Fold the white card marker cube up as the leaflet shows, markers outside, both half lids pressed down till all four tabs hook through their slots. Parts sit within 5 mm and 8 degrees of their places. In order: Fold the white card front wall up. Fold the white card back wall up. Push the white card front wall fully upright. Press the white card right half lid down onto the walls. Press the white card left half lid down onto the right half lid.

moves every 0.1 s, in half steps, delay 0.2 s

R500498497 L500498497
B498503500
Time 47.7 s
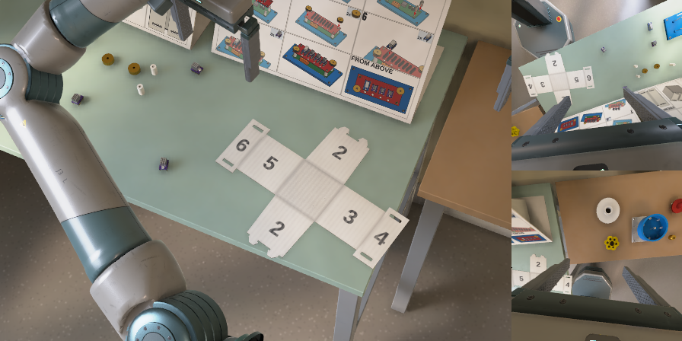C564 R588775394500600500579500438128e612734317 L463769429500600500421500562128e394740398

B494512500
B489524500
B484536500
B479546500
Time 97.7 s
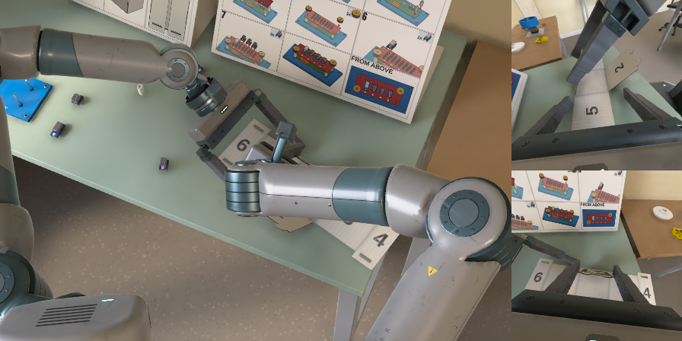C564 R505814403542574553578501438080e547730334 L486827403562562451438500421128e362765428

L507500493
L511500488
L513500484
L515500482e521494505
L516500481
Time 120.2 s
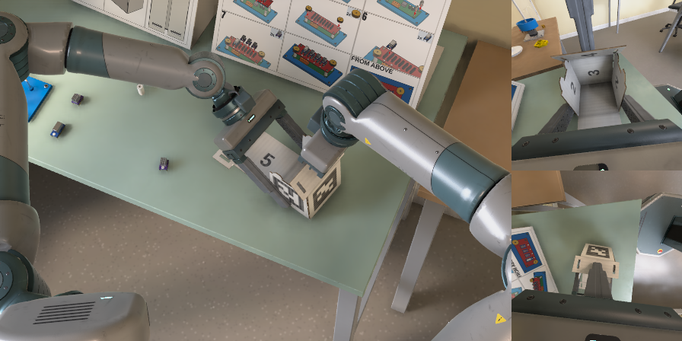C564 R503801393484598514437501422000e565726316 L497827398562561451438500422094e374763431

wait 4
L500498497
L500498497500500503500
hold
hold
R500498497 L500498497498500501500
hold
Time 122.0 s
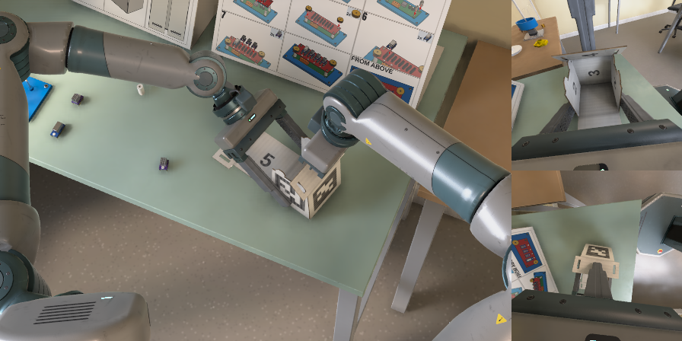C564 R504801393484598514437501422000e565726316 L497827399561562451438499422091e374763431

L502500499500500500491
L502500499
hold
hold
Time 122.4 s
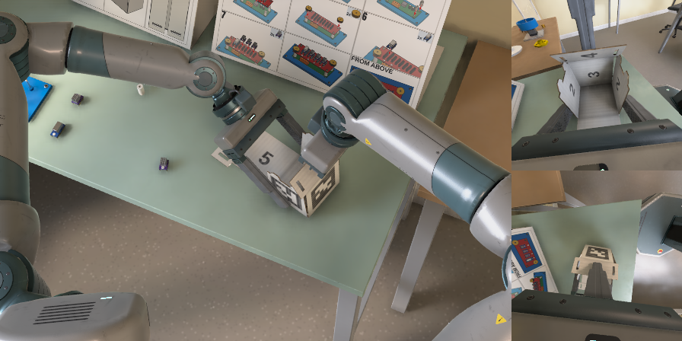C564 R504801393484598514437501422000e565726316 L497827399561562451438499422093e374763431

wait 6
R499500498499500498500
R497500500
hold
R497502500
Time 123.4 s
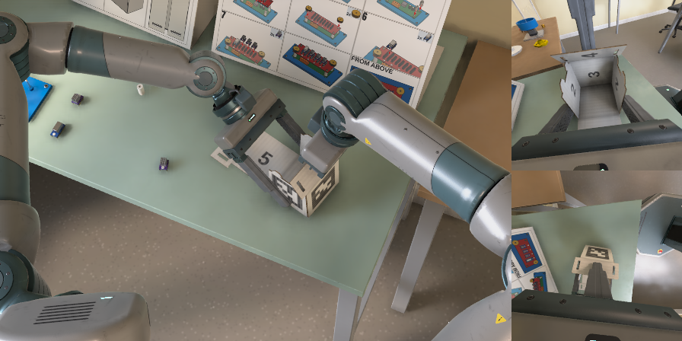C564 R503802394485598514437501422000e564726317 L497827399561561451438499422093e374764431

R497502500499500498500
R497502500
R497502500498500497500
R497502500
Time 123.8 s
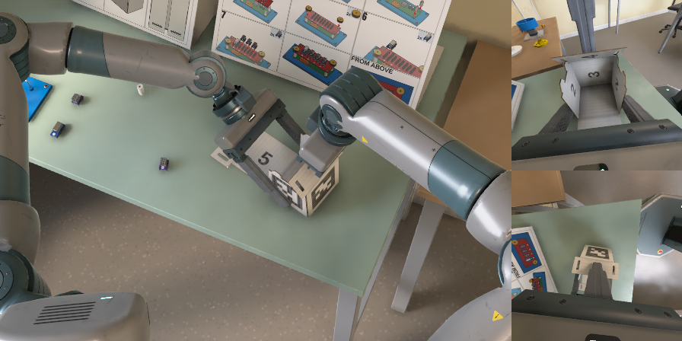C564 R503802394485598513437501422000e564726318 L497827399561561451438499422093e374764431

R497504500498500497500
R497504500498500497500
hold
R499502498499500498500
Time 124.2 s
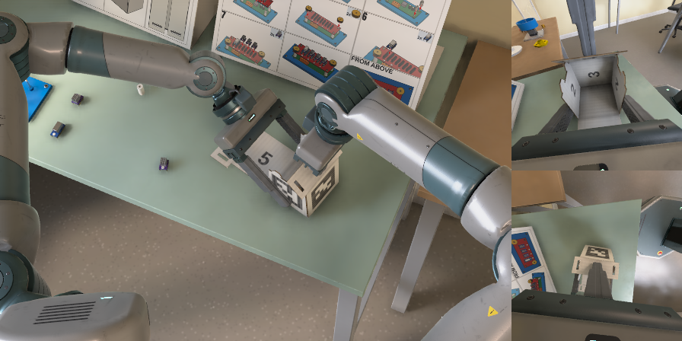C564 R502803394487598512437501422000e562726319 L497827399561561451438499422093e374764431

hold
hold
hold
hold
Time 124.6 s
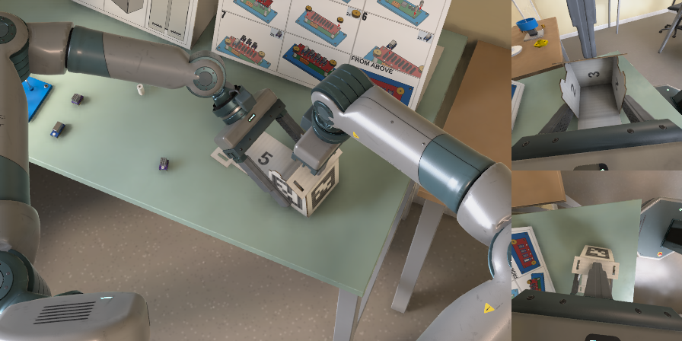C564 R502803394488599511437501422000e562726320 L497827399561561451438499422093e374764431

R499502498498500497500
R497504500495500496500
R497506500493500493500
R498508501494500492500
R497508500494500492500
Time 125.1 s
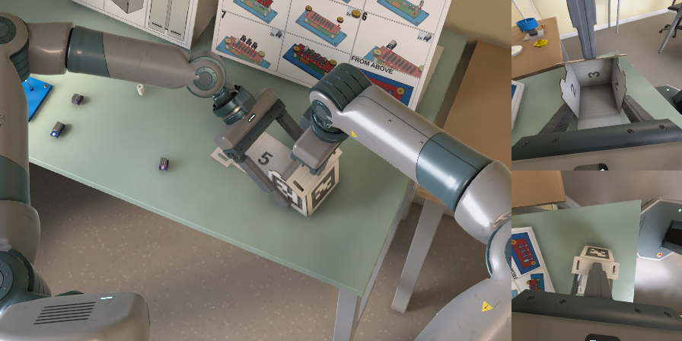C564 R502803395489599509437501422000e560725321 L497827399562561451438499422093e374764431

R499506498494500492500
R499506498495500493500
R499504498495500493500
R499506498495500493500
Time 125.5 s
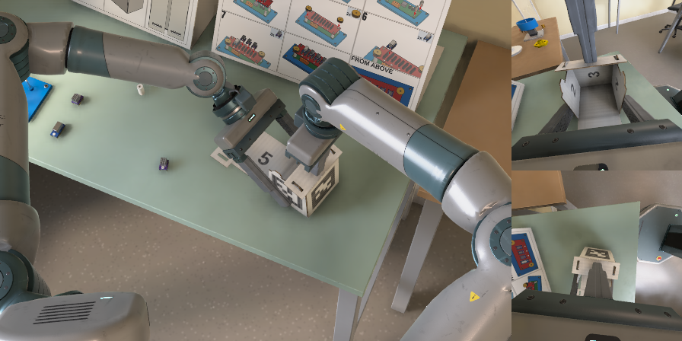C564 R502805395494600506437501422000e556725324 L497827399562561451438499422093e374764431

R498506497495500493500
R499506498495500496500
R499506498495500496500
R499506498495500496500
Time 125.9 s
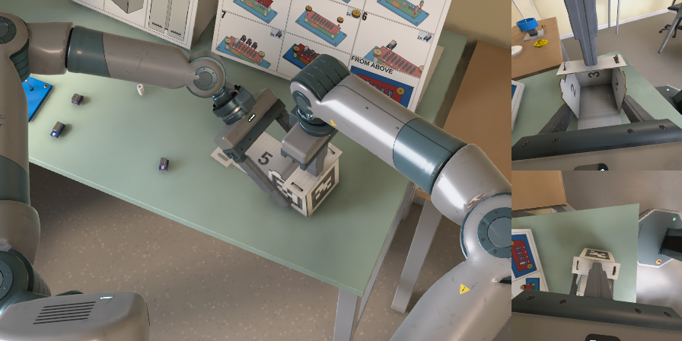C564 R501806395498600503437501422000e554724326 L497827399562561451438499422093e374764431

R499506498495500493500
hold
hold
hold
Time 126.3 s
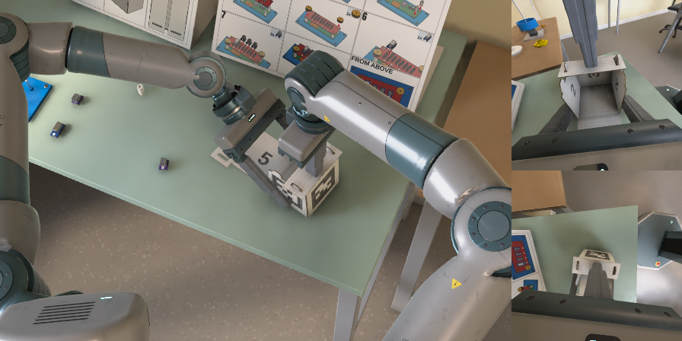C564 R501807395501600500437501422000e551724329 L497827399562561451438499422093e374764431

hold
R499502496
R501502494
R504502495
R505500494
R507500493
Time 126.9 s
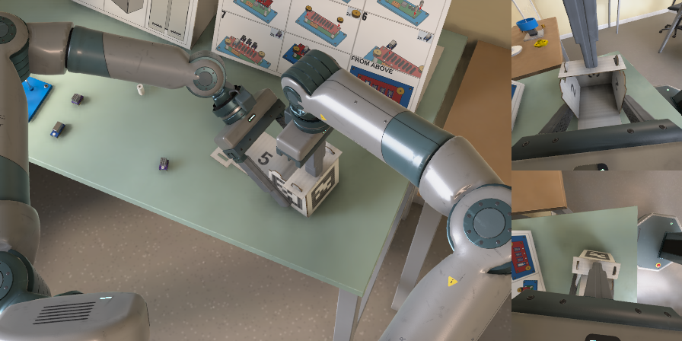C564 R501807395502600500437501422000e551724329 L497827399562561451438499422093e374763431

R506500491
hold
R504502495
R504502495
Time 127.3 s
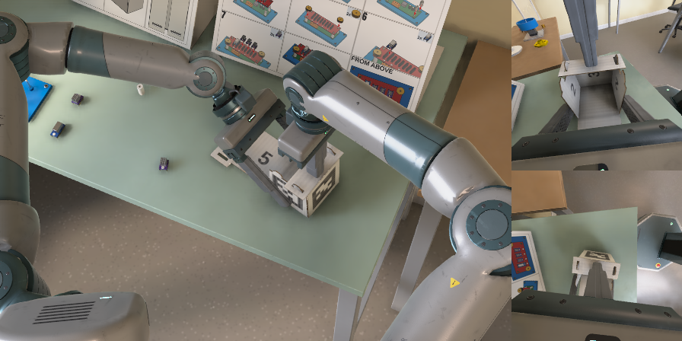C564 R502806395501600500437501422000e552724328 L497827399562561451438499422093e374763431

hold
hold
hold
hold
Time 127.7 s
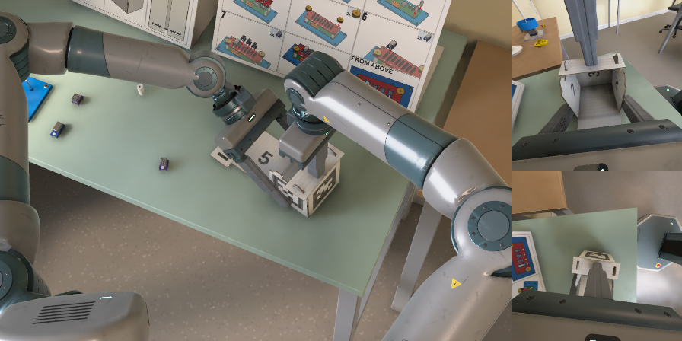C564 R502806394501600500437501422000e552724328 L497827399562561451438499422093e374763431

hold
R502500496
hold
R504500495
R504500492
hold
R505500494
R504500495
hold
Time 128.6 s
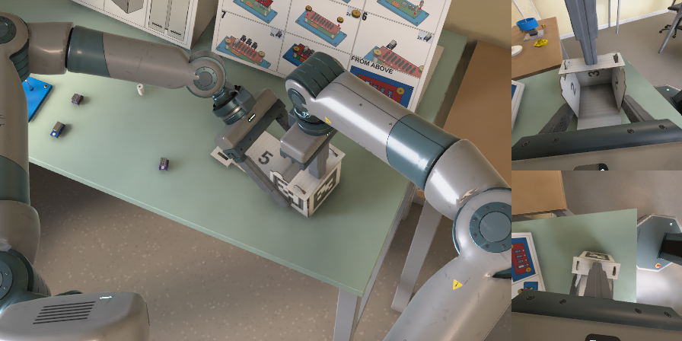C564 R503806394501600500437501422000e553724327 L497827399562561451438499422093e374763431

hold
R502498496
hold
R502494496
R500492497501500502500
R499488498507500507500
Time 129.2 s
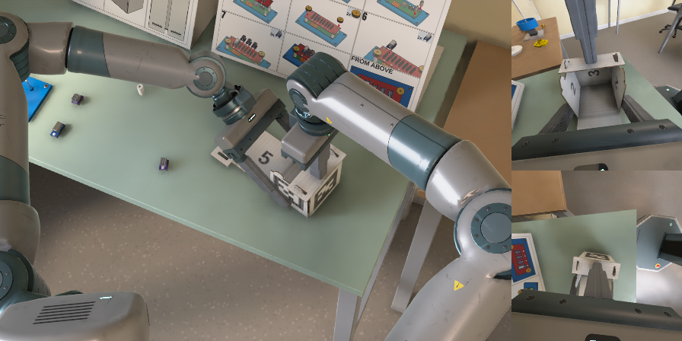C564 R503806394501600500437501422000e553724327 L497827399562561451438499422093e374763431

R497486500513500515500
R496482501517500520500
R497482502518500522500
R497484502519500523500e545518459
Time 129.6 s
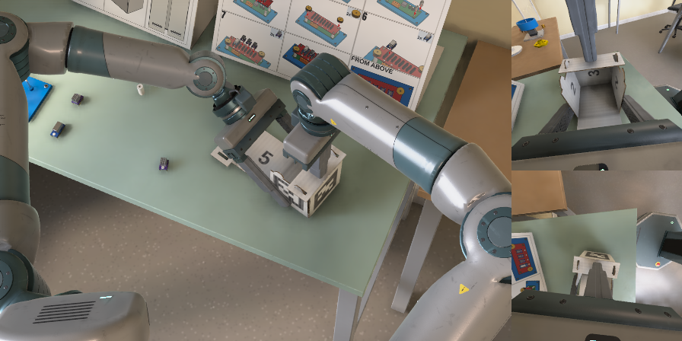C564 R503804394496600504437501422000e558724323 L497827399562561451438499422093e374763431

R497488502519500523540
R496490501522500524540
R496492501523500526540
R496492501524500527540
